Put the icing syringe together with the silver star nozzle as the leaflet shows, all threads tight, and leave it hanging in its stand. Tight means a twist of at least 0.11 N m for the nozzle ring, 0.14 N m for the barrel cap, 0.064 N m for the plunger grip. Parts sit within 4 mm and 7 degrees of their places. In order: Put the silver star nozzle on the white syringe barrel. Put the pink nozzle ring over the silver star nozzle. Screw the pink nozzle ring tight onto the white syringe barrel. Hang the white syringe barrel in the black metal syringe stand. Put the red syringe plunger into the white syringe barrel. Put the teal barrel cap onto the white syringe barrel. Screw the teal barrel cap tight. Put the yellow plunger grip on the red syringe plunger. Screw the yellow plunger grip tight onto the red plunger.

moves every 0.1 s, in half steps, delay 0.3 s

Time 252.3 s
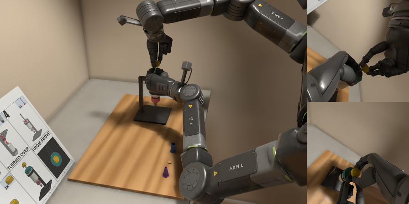C530 R502614531498600500534501594022t514527624i523565625m507563625r489543556l478542551e570560528 L502621529491500600600502509000t515463624i517447625m506455563r490457556l478459551e532648410

R501498496t501508498i499496499m500497499
R503496497t500499500i500501500m500501500
Rt500499500i500501500
Rt500498500i500501500m500502500
Rt500498500i500502500m500502500
Rt500495500i500505500m500507500r500499501l500499501
Rt500493500i500510500m500510500r500500503l500500503
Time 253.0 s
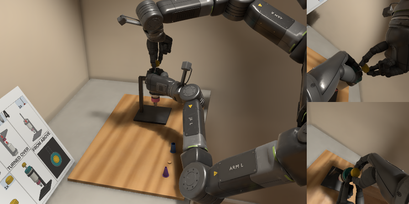C530 R502614531498600500534501594027t515524624i524567626m507565625r489543556l478542551e570560528 L502621529491500600600502509000t515463624i517447625m506455563r490457556l478459551e532648410

Rt500495500i500507500r500499505l500499504
Rr501497505l501498506
R501498498500492500500r500498505
R501498498500484500500r500499504l501500502
R501496498500474500500l501500502
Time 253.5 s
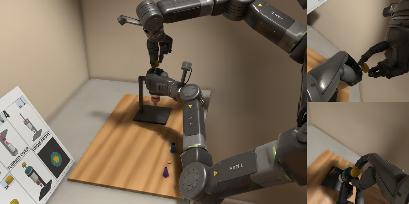C530 R502614531498600500534501594043t514518624i524576626m507576625r490542561l478540555e570559528 L502621529491500600600502509000t515463624i517447625m506455563r490457556l478459551e532648410

R501496498500466500500r500500502e522488517
R501496498500462500500r500500502
R501498498500460500500
R501498498500462500500
R501496498502462501500
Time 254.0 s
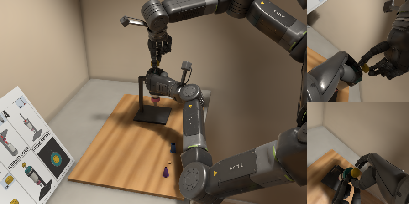C530 R502614531498600499510501599044t514517624i524576626m507576625r490540565l479540559e575557532 L502621529491500600600502509000t515463624i517447625m506455563r490457556l478459551e532648410

R501496496502462501500
R501498496500460500500e525498522
R501498498500462500500
R501496498501462498500
R501496498500462500500
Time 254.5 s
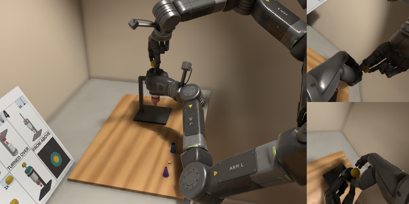C530 R502614531499600499475500597044t514517624i524576626m507576625r490540566l479540559e581557538 L502621529491500600600502509000t515463624i517447625m506455563r490457556l478459551e532648410

R501498496500462500500
R501498496500462500500
R499498496500460500500e527504521
R501498498500460500500
R502498499500462500500
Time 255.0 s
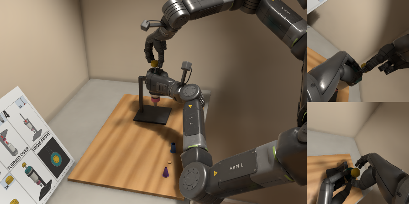C530 R502614531500600499444501583044t514517624i524576626m507576625r490540566l479540559e588558544 L502621529491500600600502509000t515463624i517447625m506455563r490457556l478459551e532648410

R501498498500462500500
R501498498500462500500
R501498496500462500500
R501498496498462499500 Lt503473487i505526487
R501496498498462499500
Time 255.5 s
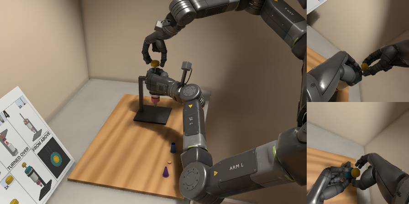C530 R501614531501600500419501558044t514517624i524576626m507576625r490540566l479540559e594561550 L502621529491500600600502509000t515463624i517447625m506455563r490457556l478459551e532648410

R501496498499462502500e519512514
R501498498499460502500
R501498498500460500500
R501498498500462500500
R501498498500462500500
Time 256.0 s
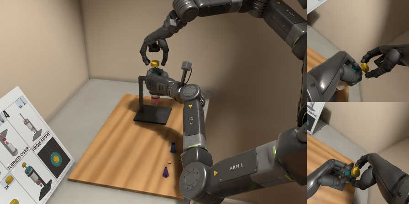C530 R501614531501600499404501526044t514517624i524576626m507576625r490540566l479540559e599565554 L502621529491500600600502509000t515462623i516446626m506455563r490457556l478459551e532648410

R501498498500462500500
R501498498500462500500
R501496496500462500500
R501496498500460500500
R501498498500460500500e492512500
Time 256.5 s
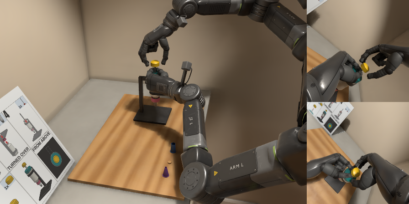C530 R501614531501600500400501492044t514517624i524576626m507576625r490540566l479540559e600570556 L502621529491500600600502509000t515462623i516446626m506455563r490457556l478459551e532648410

R501498498500460500500
R501496498500462500500
R501498496500462500500
R499498496500462500500
R499498498500462500500
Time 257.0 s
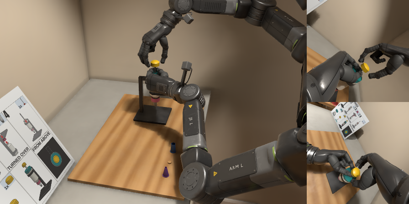C530 R501614531502600500409501458044t514517624i524576626m507576625r490540566l479540559e597574556 L502621529491500600600502509000t515462623i516446626m506455563r490457556l478459551e532648410

R501498498500460500500
R501498496500460500500
R501498496500462500500
R501498496500462500500
R501498498501462498500e467500477
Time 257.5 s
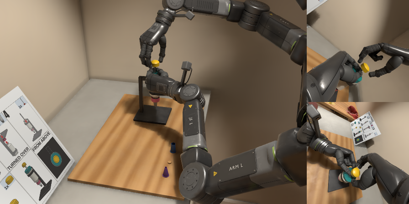C530 R501614531501600500429501429044t514517624i524576626m507576625r490540566l479540559e591579554 L502621529491500600600502509000t515462623i516446626m506455563r490457556l478459551e532648410

R501498498499462498500
R501498498500460500500
R501500498500462500500
R501496496500470500500
R501496496501478498500
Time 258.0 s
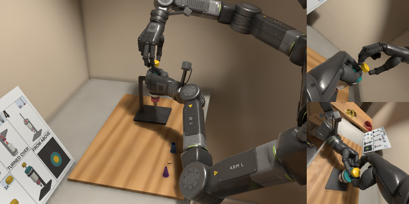C530 R501614530502600500458501409044t514517624i524576626m507576625r490540566l479540559e582580549 L502621529491500600600502509000t515462623i516446626m506455563r490457556l478459551e532648410

hold
R501498496500496500500
hold
Lt503475489i505527486
Rt501503500i500496500m500497500
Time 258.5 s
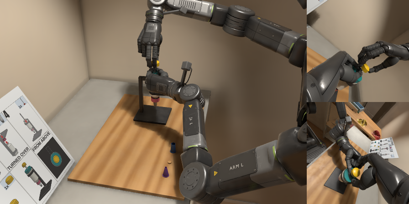C530 R501614530502600500474501403044t514517624i524576626m507576625r490540566l479540559e577580545 L502621529491500600600502509000t515462623i516446626m506455563r490457556l478459551e532648410

Rt501505500i500494500m500495500
Rm500495500
Rt500504500i500494500m500495500
Rt500504500i500494500m500495500
Rt500504500i500494500m500495500
Rt500504500i500498500m500495500
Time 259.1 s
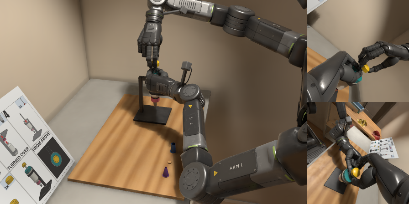C530 R501614530502600500474500403034t515522624i524570626m507571625r490540566l479540559e577580545 L502621529491500600600502509000t515463624i517446626m506455563r490457556l478459551e532648410

Rt499500500m500495500
Rt500499500m500497500
Rt500505499i500495499m499498499r500500499
Rt501509498i499493498m499497498r500500497l500500497
Rt500508499i499495499m500498499
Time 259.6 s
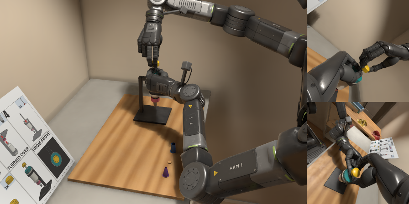C530 R501614530502600500474500403027t515524625i524566626m507565626r490540566l479540559e577580545 L502621529491500600600502509000t515463624i517446626m506455563r490457556l478459551e532648410

Ri499495499r500500497
Rt500507499m500498499r500500497l501500498
Ri499494499m500497499l501501498
Rr500500497l500501498
Rr500501498l500501498
Rt501508498r500501498
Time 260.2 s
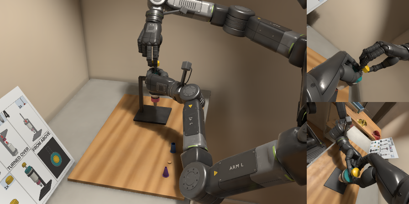C530 R501614530502600500474500403025t515525625i524566626m506565625r490540562l479540556e577580545 L502621529491500600600502509000t515463624i517446626m506455563r490457556l478459551e532648410

R502498499500508500500r500501498l500501498
R502500499500516500500r500501498
R502500499502526501500i499493498
R503500497502534501500t501508498m500496498r500501499e536494526
R503498497500540500500t501509498r500501499l500500499
R502498499500540500500
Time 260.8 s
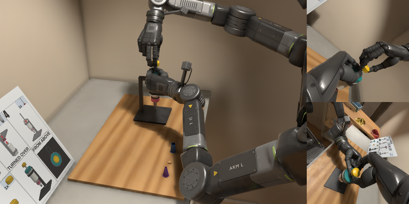C530 R501614530502600500467500406024t515526624i524566626m506565626r490542558l478542552e580580547 L502621529491500600600502509000t515463624i517446626m506455563r490457556l478459551e532648410

R501498498500540500500t502509498r499501499
R501498498500540500500
R501498498500538500500
R501498498500538500500
R503496497500540500500e526484512
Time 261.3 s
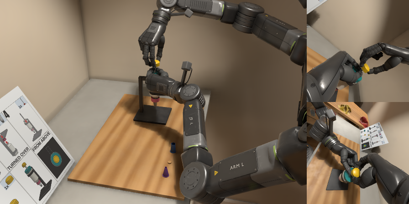C530 R501614530502600499437501423024t514526624i524565626m507564625r490543557l478542551e589579553 L502621529492500600600502509000t515463624i517446626m506455563r490457556l478459551e533648410

R503496497500538500500
R503496497502538501500
R501498496502538501500
R503498497500540500500
R503496497500540500500
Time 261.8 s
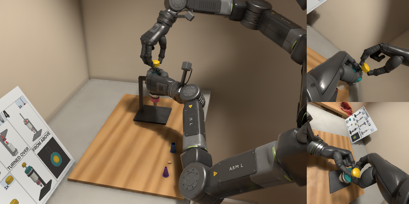C530 R501614531502600498414501449024t515526624i524565626m507564625r489543556l478542551e596576556 L502621529492500600600502508000t516463624i517447626m506455563r490457556l478459551e532649410

R501498498500538500500
R501498498500538500500e511476497
R501498496500538500500
R502498494502540501500
R501498496502540501500
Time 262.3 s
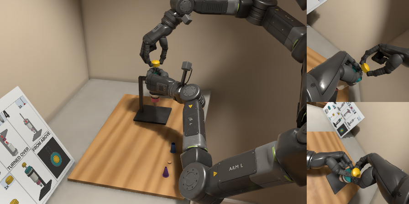C530 R501614531501600498402501482024t515526624i524565626m507564625r489543556l478542551e600571556 L502621529491500600600502509000t515463624i517447626m506455563r490457556l478459551e532648410

R501498496500538500500
R501498496500538500500
R503496497500538500500
R503496497501540498500
R501498496501540498500t503509498r500500499e484476483
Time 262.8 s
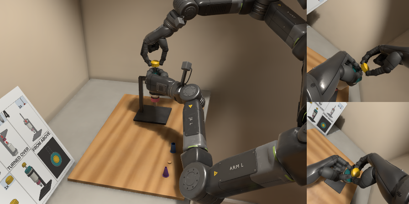C530 R501614531500600498401501516024t515526624i524565626m507564625r489543556l478542551e599566554 L502621529491500600600502509000t515463624i517447626m506455563r490457556l478459551e532648410

R501498496500538500500
R503496497500538500500
R503498497500538500500
R501498496502540499500
R501498496502540499500
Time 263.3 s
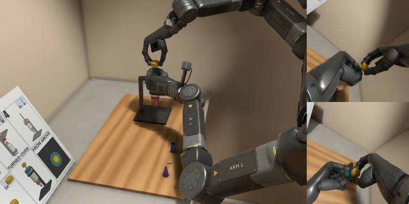C530 R501614531499600497413501549024t515526624i524565626m507564625r490543556l478542551e596561551 L502621529491500600600502509000t515463624i517447626m506455563r490457556l478459551e532648410

R501498496500538500500e476482476
R501498496500538500500
R501498496500540500500
R501498496501538498500
R501498496501538498500
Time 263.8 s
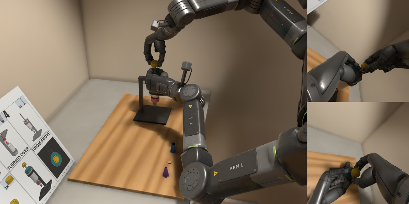C530 R501614531499600498435501576024t516526624i524565626m507564625r490543556l478542551e590557545 L502621529491500600600502509000t515463624i517447626m506455563r490457556l478459551e532648410

R503498497500538500500
R503498497500540500500
R501498496500538500500 Lt504474488i505527486
R501496496500538500500e471494470
R501496496500538500500
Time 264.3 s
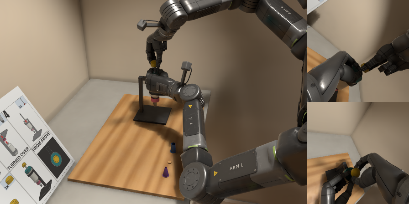C530 R502614531498600498466501594024t516526624i524565626m507564625r490543556l478542551e583556539 L502621529491500600600502509000t515463624i517447626m506455563r490457556l478459551e532648410

R501496496501538498500
R501498496501538498500t501509498i499493498m500497500
R501496496500540500500
R503496497500540500500
R503498497500536500500
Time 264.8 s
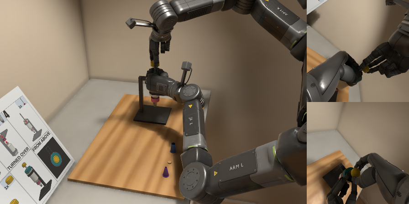C530 R502614531498600499500501600024t516526624i524565626m507564625r490543556l478542551e576556533 L502621529491500600600502509000t516463624i516447625m506455563r490457556l478459551e532648410

R501498496500530500500
R501498496500522500500
R501498496500512500500
hold
hold
